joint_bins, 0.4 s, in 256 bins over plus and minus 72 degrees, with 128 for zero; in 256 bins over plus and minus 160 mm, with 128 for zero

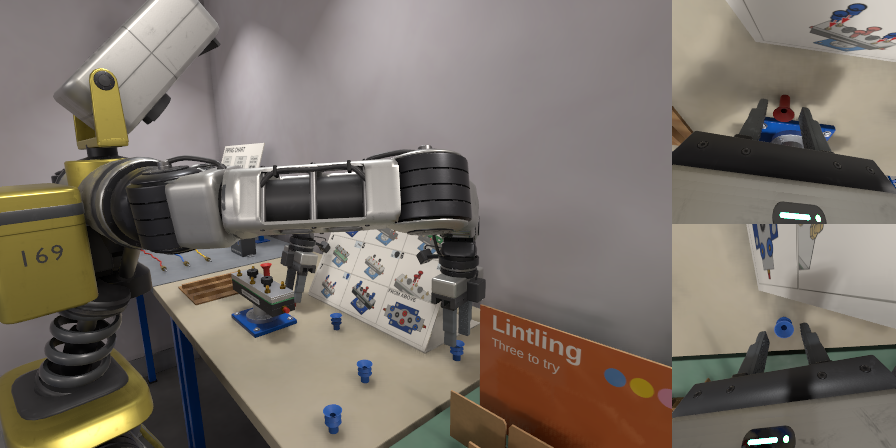R joints 96 58 -114 83 -84 71 -66, 483 -372 53, 0 0 -100, 100 0 0, 44. L joints 90 15 -111 74 106 -81 41, 447 73 33, -25 7 -96, -26 -97 0, 44. Torso joints 409. Base. Camera -137 -681 405, 70 69 -20, 70 -71 -5

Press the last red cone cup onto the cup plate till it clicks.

128 128 128 128 128 128 128 103 128 129 128 129 128 129 128 10 128 128 128 128
